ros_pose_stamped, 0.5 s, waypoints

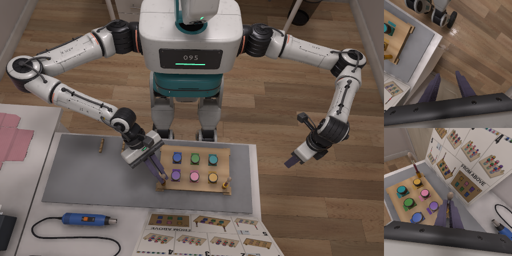R 485 -95 125, 47 42 -78, 66 -75 0, 9. L 420 388 129, 0 0 -100, -61 80 0, 49. Base. Camera 706 -34 989, -43 5 -90, 2 100 5
right_pose: {position: {x: 0.4849, y: -0.0945, z: 0.1253}, orientation: {x: -0.882, y: -0.334, z: -0.311, w: 0.118}}
right_gripper: {position: 0.0086}
left_pose: {position: {x: 0.4200, y: 0.3882, z: 0.1288}, orientation: {x: -0.319, y: 0.948, z: -0.002, w: 0.001}}
left_gripper: {position: 0.0488}
base: {forward: 0.0000, left: 0.0000, turn_left: 0.000}

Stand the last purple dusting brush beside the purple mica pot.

right_pose: {position: {x: 0.4809, y: -0.0964, z: 0.1233}, orientation: {x: -0.876, y: -0.332, z: -0.329, w: 0.124}}
right_gripper: {position: 0.0000}
left_pose: {position: {x: 0.4193, y: 0.3885, z: 0.1297}, orientation: {x: -0.313, y: 0.950, z: -0.001, w: 0.001}}
base: {forward: -0.0002, left: 0.0000, turn_left: 0.000}
